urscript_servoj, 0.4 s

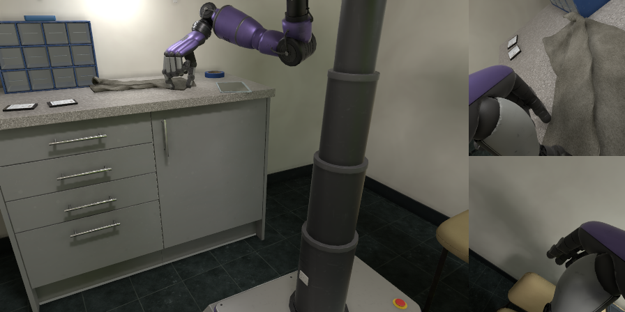R joints 70 5 -66 109 34 -114 78, 658 82 1328, 0 0 -100, 100 0 0, 168, tips 26 -18 216, 37 182 218, 7 183 219, -22 184 213, -49 181 180. L joints 17 6 108 108 -53 -92 61, -160 877 937, -1 0 -100, 100 3 -1, 31, tips 26 -43 218, 27 -125 220, 11 -76 130, -18 -71 116, -37 -69 104. Torso joints 759. Camera -663 -636 1231, 43 82 -39, 89 -46 0
servoj([1.2158, 0.0836, -1.1540, 1.8955, 0.5953, -1.9940, 1.3549]) # right
rq_move(0) # right
set_thumb([0.026, -0.018, 0.216]) # right
set_index([0.037, 0.182, 0.218]) # right
set_middle([0.007, 0.183, 0.219]) # right
set_ring([-0.022, 0.184, 0.213]) # right
set_little([-0.049, 0.181, 0.180]) # right
servoj([0.2992, 0.1121, 1.8802, 1.8925, -0.9232, -1.6013, 1.0659]) # left
rq_move(207) # left
set_thumb([0.026, -0.043, 0.218]) # left
set_index([0.027, -0.125, 0.220]) # left
set_middle([0.011, -0.076, 0.130]) # left
set_ring([-0.018, -0.071, 0.116]) # left
set_little([-0.037, -0.069, 0.104]) # left
set_torso([0.759])

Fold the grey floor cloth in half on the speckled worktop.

servoj([0.2981, 0.1112, 1.8788, 1.8878, -0.9279, -1.5984, 1.0709]) # left
rq_move(228) # left
set_thumb([0.026, -0.054, 0.217]) # left
set_index([0.026, -0.117, 0.220]) # left
set_middle([0.010, -0.077, 0.130]) # left
